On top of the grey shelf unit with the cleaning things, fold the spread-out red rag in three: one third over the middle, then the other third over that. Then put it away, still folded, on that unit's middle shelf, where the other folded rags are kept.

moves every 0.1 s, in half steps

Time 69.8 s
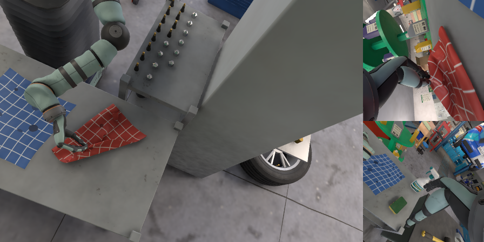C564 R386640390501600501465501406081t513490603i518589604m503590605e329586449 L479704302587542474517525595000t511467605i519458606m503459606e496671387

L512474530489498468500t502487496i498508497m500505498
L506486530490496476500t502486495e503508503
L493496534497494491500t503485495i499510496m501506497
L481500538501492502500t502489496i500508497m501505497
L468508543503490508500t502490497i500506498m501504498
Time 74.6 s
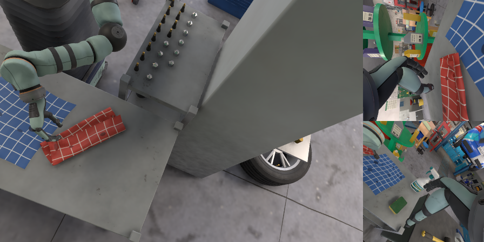C564 R386640390501600501465501406081t513490603i518589604m503590605e329586449 L460696310556582487509510599027t513480604i517441606m503441605e495672387

L523488507512510534500
L523488507514508533500
L523490507514508533500
L524492509511508532500
L525494510508500529500
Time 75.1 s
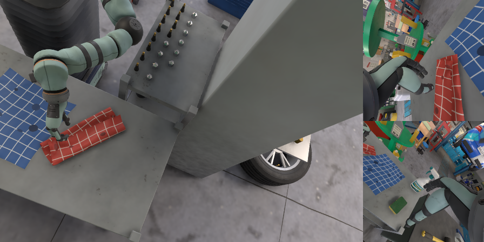C564 R386640390501600501465501406081t513490603i518589604m503590605e329586449 L466695312526596494516502599027t513480604i517441606m503441605e507667392

L524496513504490524500
L526500521500478517500
L529506528496470512500
L530510538493466509500
L535514545493464509500
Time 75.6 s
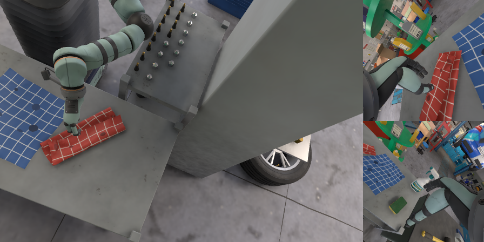C564 R386640390501600501465501406081t513490603i518589604m503590605e329586449 L473697318511599496494505600027t513480604i517441606m503441605e516667399

L537518551494464508500
L538520555494464508500
L539522558494466508500
L537524557494468508500
L521514537498480505500
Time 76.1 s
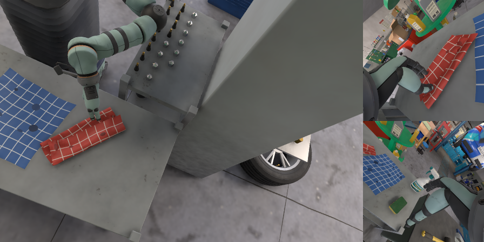C564 R386640390501600501465501406081t513490603i518589604m503590605e329586449 L484704332504600492461509592027t513480604i517441606m503441605e526666410

hold
L499498503500498500500
hold
hold
L514496497502496499500t500502500i500498500m500497500
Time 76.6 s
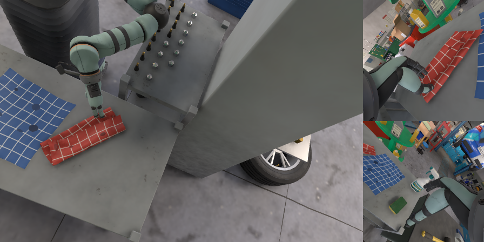C564 R386640390501600501465501406081t513490603i518589604m503590605e329586449 L485705333504600492458509590027t513480604i517441606m503441605e527666411

L526496491504490501500t500508500i500492500m500492500
L528498488504488501500t500513500i500487500m500487500
L526498489504488499500t500517500i500483500m500483500
L522498490504488499500t500518500i500483500m500482500
L521498493504488501500t500515500i500486500m500483500
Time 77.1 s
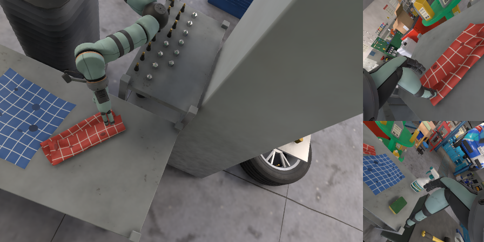C564 R386640390501600501465501406081t513490603i518589604m503590605e329586449 L492705330504600497449505586062t513498605i517422606m503423606e526666410

L519498493504488501500t500511499
L514500493504488499500i500495499
L511500494504490499500
L509500495502492499500
L509504495
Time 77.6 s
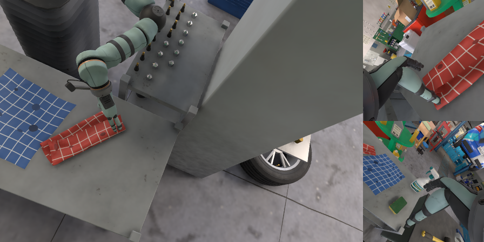C564 R386640390501600501465501406081t513490603i518589604m503590605e329586449 L496706328504600501440502580081t512508604i518413605m503412605e524666408

L507506495
L505508496
L503510497500500500500
L503512497
L501512497
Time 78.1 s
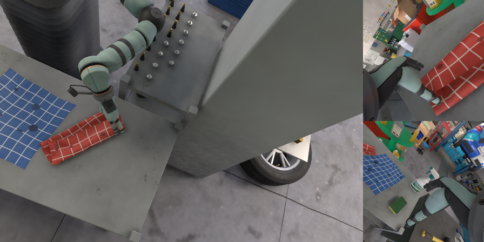C564 R386640390501600501465501406081t513490603i518589604m503590605e329586449 L498710326504600501440502580081t512509604i518412605m503412605e523668407

L498512501
L499512503
L499514503
L499514503
L499514503
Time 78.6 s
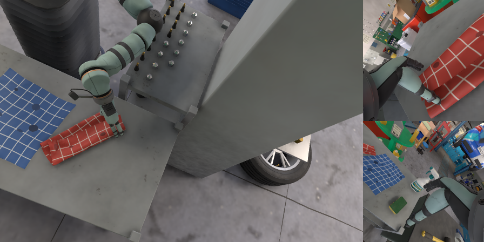C564 R386640390501600501465501406081t513490603i518589604m503590605e329586449 L498714325504600501440502580081t512509604i518412605m503412605e523671408

L499514503
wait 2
L499496503
hold
Lt500495501i500503501m500502500
L503496503t500490501i500509501m500508500
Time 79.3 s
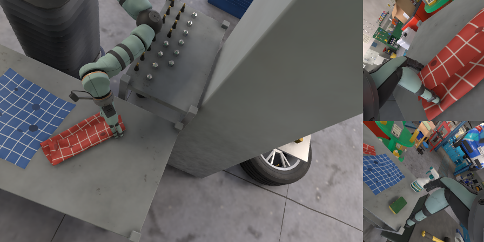C564 R386640390501600501465501406081t513490603i518589604m503590605e329586449 L498717325504600501440502580080t513506604i517414605m503413605e522672408

L507496502t500487501i500511501m500511500
L509496501t500490500i500510500m500511500
L509496501t500499500i500498500m501500500
L510496503t500495500i500502500m500501500
L510496503t500489500i500506500m500504500
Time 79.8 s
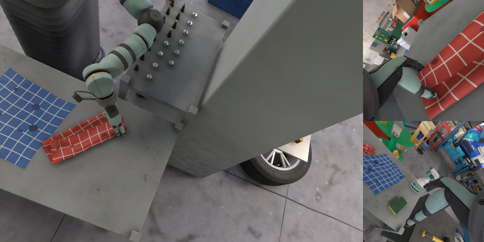C564 R386640390501600501465501406081t513490603i518589604m503590605e329586449 L500717325504600501440502580059t513495605i517424606m503422606e523671409

L509494501t500487499i500509499
L509494501
L510496503t501492498i500507499m500506499
L510496503t500496499m500507499
Lt500499500
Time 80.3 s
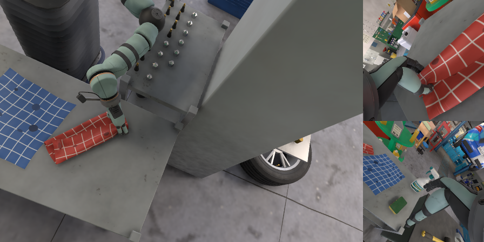C564 R386640390501600501465501406081t513490603i518589604m503590605e329586449 L503717325504600501440502580035t513481604i517435605m503432605e524670409

Li500502500m500504500
Lm500503500
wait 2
Lt500501500
hold
L506496504
L512496504
L515496506
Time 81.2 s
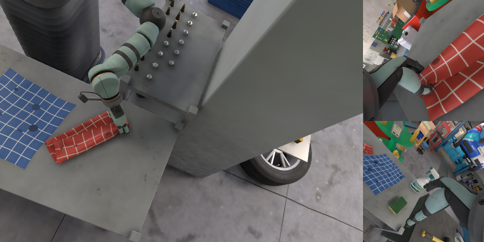C564 R386640390501600501465501406081t513490603i518589604m503590605e329586449 L505717325504600501440502580035t513483604i517436605m503435605e525670410

L515496506
L514496504
L514496504i500499500
L508496504
hold
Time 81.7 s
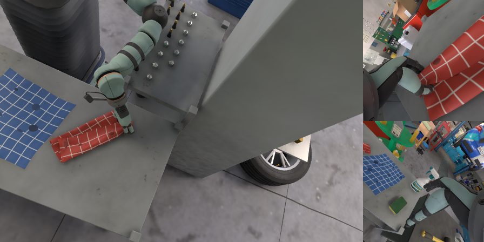C564 R386640390501600501465501406081t513490603i518589604m503590605e329586449 L508717326504600501440502580035t513483604i517435605m503435605e527668412

hold
Lt500501500
L501494502t500502500i500499500m500499500
L504492501t500506501i500496501m500496501
L509490501t500510501i500492501m500492501
L511490501t500511500i500491500m500491500
L513490500
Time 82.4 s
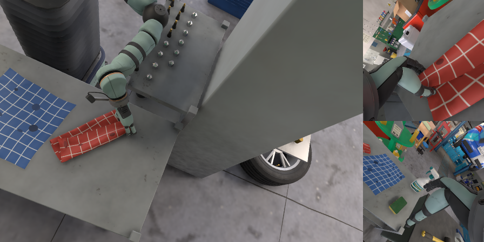C564 R386640390501600501465501406081t513490603i518589604m503590605e329586449 L510716325504600501440502580051t513492605i517428606m503428606e527668412

L515492501
L517494500m500499500
L520496502
L518496502500504500500
L515494501500512500500
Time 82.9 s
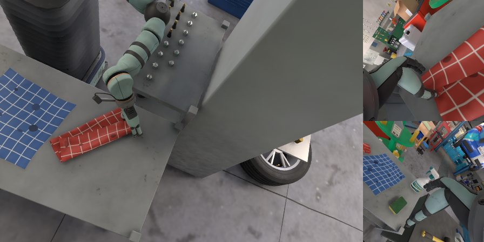C564 R386640390501600501465501406081t513490603i518589604m503590605e329586449 L515715325504600501441502581059t513496604i517425605m503425605e528666413

L510488503500520500500
L501480510500524500500
L496476514500526500500
L492474513500524500500
L491478511500518500500
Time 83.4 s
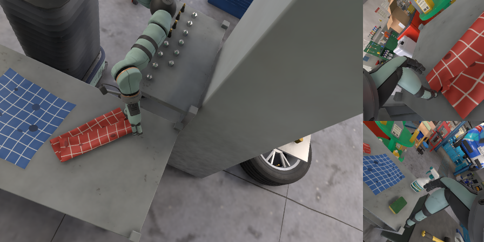C564 R386640390501600501465501406081t513490603i518589604m503590605e328586449 L516711327505600500460501592059t513496604i517425605m503425605e532660418

hold
hold
hold
hold
L502496512496490489500t500496500i500503500m500503500
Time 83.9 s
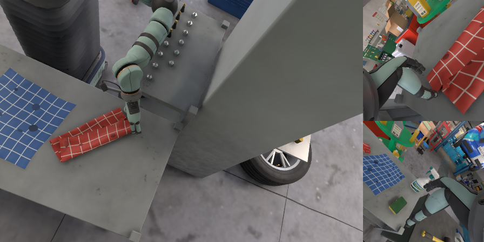C564 R386640390501600501465501406081t513490603i518589604m503590605e328586449 L516710327506600500462502593058t513496604i517425605m503425605e533659418

L503496522492482475500t500491500i500508500m500508500
L503498522490478472500t500488500i500512500m500512500
L503500520490478472500t500496500i500502500m500501500
L500502517490478472500t500492500i500504500m500502500
L498504513492478471500t500498500i500504500m500503500
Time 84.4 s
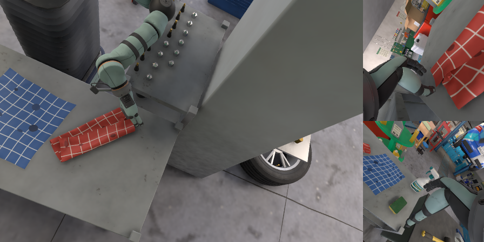C564 R386640390501600501465501406081t513490603i518589604m503590605e328586449 L517711332532595495447522582039t513485604i517434605m503433605e532662417

L498508507493482475500t500501500i500501500m500501500
L498510505493486479500t500496499i500504499m500503499
L498514505495490485500t500499500i500501500m500502500
L497516503497494491500t500497500i500503500m500502500
L497512499499496496500t500493499i500505499m500503500
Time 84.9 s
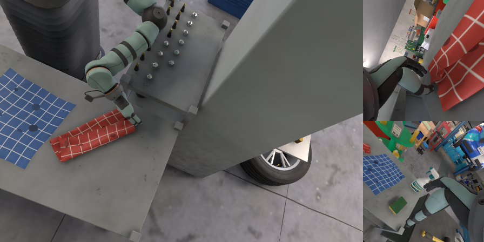C564 R386640390501600501465501406081t513490603i518589604m503590605e329586449 L517715332546589495443534575033t513483604i517438605m503437605e527672414

L498504494499498498500t500501500i501500500m500501500
L499500490t500502500i500498500
L499496484i500497501
L500496483
L501496485t501502501
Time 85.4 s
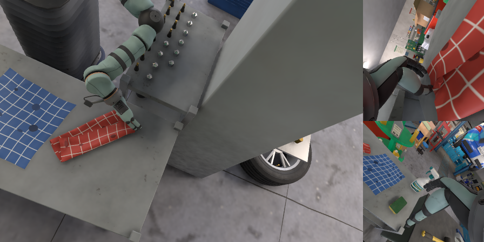C564 R386640390501600501465501406081t513490603i518589604m503590605e329586449 L517716328547588496443534575033t512483604i518437606m503438605e524673411

L501496491t501502501
hold
hold
Lt502501500
L499498503500502500500t502497500i500504500m500502500
L499490503502512506500i500503499m500501500
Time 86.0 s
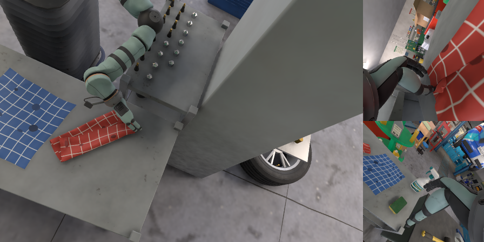C564 R386640390501600501465501406081t513490603i518589604m503590605e329586449 L518715327547588495443534575033t512484605i518438606m503438605e524673410

L498480505506524511500t501492499i500505499m500502500
L498478505506530513500t501489498i500507499m500503500
L498482505506530513500t501488497i500507499m500504499
L499486504506530513500t500502500i500499500m500500501
L501490502506530513500i500496501m500500501
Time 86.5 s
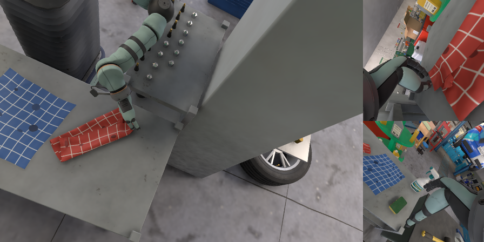C564 R386640391501600501465501406081t513490603i518589604m503590605e328586449 L517712328535593490462524589016t514472603i518446604m503442605e531661416

L500492500506530513500e516454516
L500492500506530513500t499504501
L498492501507530514500
L500494500505530515500
L500494500505530515500
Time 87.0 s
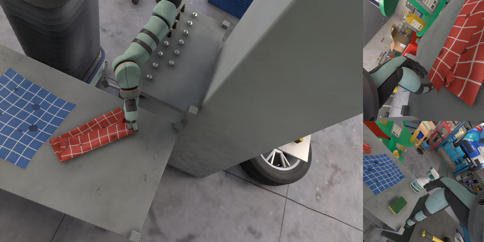C564 R386640390501600501465501406081t513490603i518589604m503590605e328586449 L517712327520597488487514598026t513480604i518442605m503441606e535650420

L500496500506530513500
L498498501506530513500
L497496499506530513500
L499496498506530513500
L500498500506530513500
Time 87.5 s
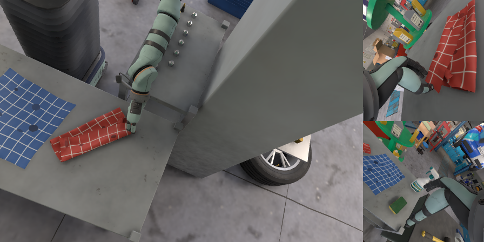C564 R386640390501600501465501406081t513490603i518589604m503590605e328586449 L516712326505600491513508599026t512480604i518442605m503441606e535646421

L500498500503518508500
L499496503501506502500
hold
hold
L498506505
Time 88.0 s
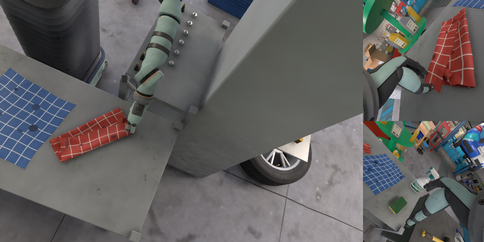C564 R386640390501600501465501406081t513490603i518589604m503590605e328586449 L516712326501600492521507597026t512480604i518442605m503441606e535647420

L496516508
L498518507
L498514505
L498510505
L498504505
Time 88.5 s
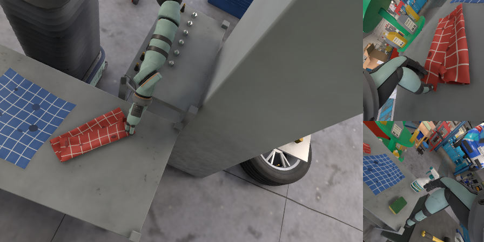C564 R386640390501600501465501406081t513490603i518589604m503590605e328586449 L516717327501600493521507597026t512480604i518442605m503441606e535650421

L499500503
hold
Lt501500500
hold
Lt501497500i500503500m500504499
L498498501t500496500i500505500m500506499
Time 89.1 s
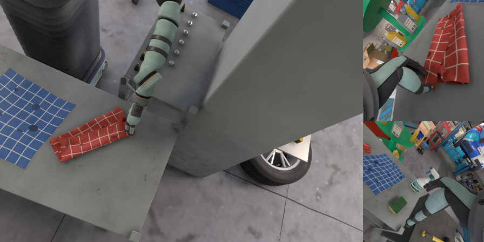C564 R386640390501600501465501406081t513490603i518589604m503590605e329586449 L516717327501600493521507597023t513478604i518443605m503443605e535650420

L497498499t500496500i500505500
L499498496t500496500i500506500m500505500
L499498496t500497500i500506500m500504500
L497498497t500497500i500506499m500504500
L497498497t500497500i500506499m500505500
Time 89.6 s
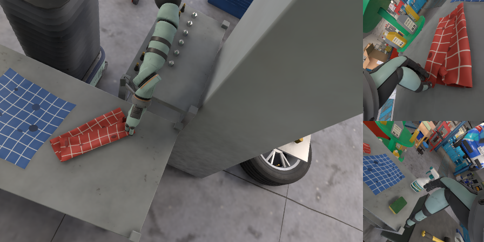C564 R386640390501600501465501406081t513490603i518589604m503590605e328586449 L515717325501600493521507597010t512474604i518452605m503451605e534652419

L499496496t500496500i500505500
L499496496t500496500m500505500
Lt500496500i500504500m500505500
L497496499t500496500i500505499m500505500
L498494501t500496500i500505499m500505500
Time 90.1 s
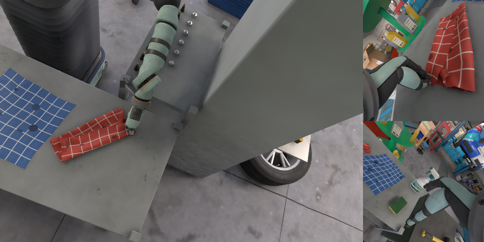C564 R386640390501600501465501406081t513490603i518589604m503590605e328586449 L515717324501600493521507597000t512469604i518458605m503458605e534653419

L499492503t500495500i500504499m500505500
L499488503t500495500i500503499m500504500
L497484503t500494500
L493480505498494501500t500493499
L489478506498490501500t501492499i499500500
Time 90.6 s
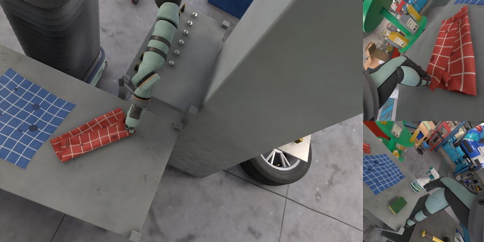C564 R386640390501600501465501406081t513490603i518589604m503590605e328586449 L514714324501600492518508598000t512467606i518459605m503460607e534651419

L486476509500486500500t501491497i499504499m501505498
L482476510500484500500t502487495i499507497m501506497
L481476513500484500500t502483494i499512495m501507496
L483478512500486500500
L490486508500490500500t502485495
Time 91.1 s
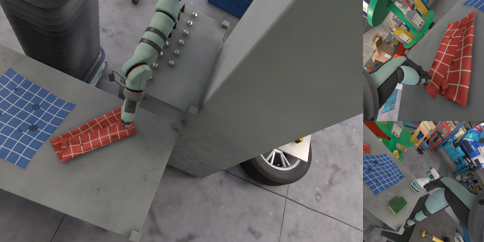C564 R386640390501600501465501406081t513490603i518589604m503590605e328586449 L510709326502600492505508600000t512462605i520459605m504463605e534644419

L496494506i497510496
hold
L499496503t500501499i498499500m500495500
hold
hold
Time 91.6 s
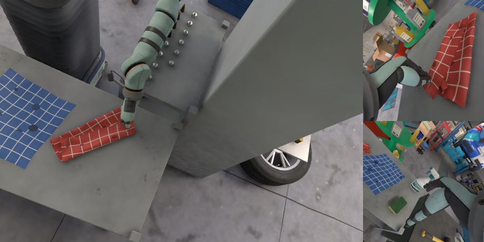C564 R386640390501600501465501406081t513490603i518589604m503590605e328586449 L510709326502600492504507600000t512465605i518458605m504460605e534644419

Li499501500m500498501
Lt501495499i499501499m499500500
Lt501494499i499502500m500501500
Lt501494498
Li500503499
Lt501496498i500503499
hold
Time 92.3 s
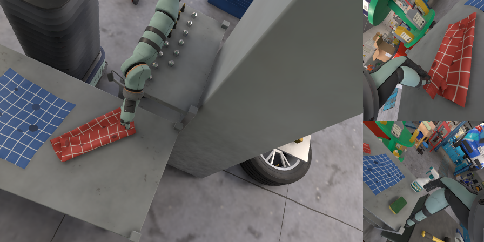C564 R386640390501600501465501406081t513490603i518589604m503590605e328586449 L510709326502600492504507600000t512464604i518457606m504458605e534644419

Lt501495499
L494496506500494500500t501496499
L486496513500480500500t501501500i500498500m500497500
L479496518499470498500t500507500i501489502m500492501
L475496519499466498500t500510500i501488501
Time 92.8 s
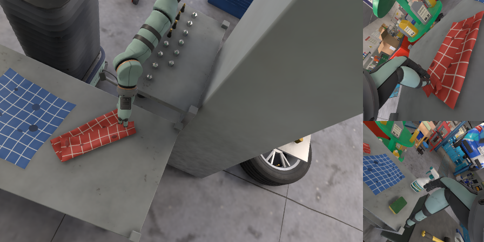C564 R386640390501600501465501406081t513490603i518589604m503590605e328586449 L507709328503600493488507599002t512468605i518452607m504454606e534644419

L476496517498464501500i500492500m500492500
L478498516498462501500t501505500i499498498
L480498515499464498500i499500499
L482496515499464498500
L483496512500464500500
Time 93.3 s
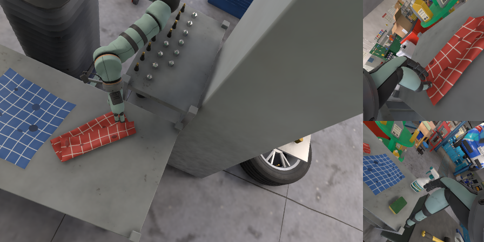C564 R386640390500600501465501406081t513490603i518589604m503590605e329586449 L502709332506600494455508589014t513474605i518447605m504448605e532650416

L485498512500464500500
L487500511500464500500
L491500510499464498500
L492498507499464498500
L493500505499464498500
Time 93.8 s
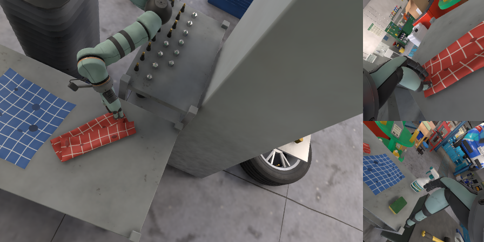C564 R386640390501600501465501406081t513490603i518589604m503590605e329586449 L499710334508600496427509568014t513474605i518447605m504448605e528658409

L495502504497466499500
L497510503497466499500
L499516503500466500500
L499520503500474500500
L499518503499482498500
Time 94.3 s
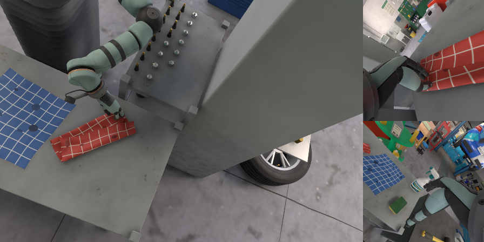C564 R386640390501600501465501406081t513490603i518589604m503590605e329586449 L498715334509600498411509545014t513474605i518447605m504448605e522664404

L499514504
L499508504
L499502503
L499498503
hold
hold
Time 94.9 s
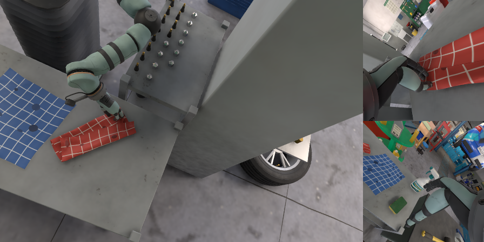C564 R386640390501600501465501406081t513490603i518589604m503590605e329586449 L498717334510600498410510543014t513474604i518447605m504448605e520666403

L503500501501500504500t499504500i500496500m500495500
L504500501504500505500t499512500i500491500m500490500
L506500500505500502500t500519499i500486500m500487500
L506500498t500526499i500483500m500485500
L504500499503500501500t501530497i500482500m500483500
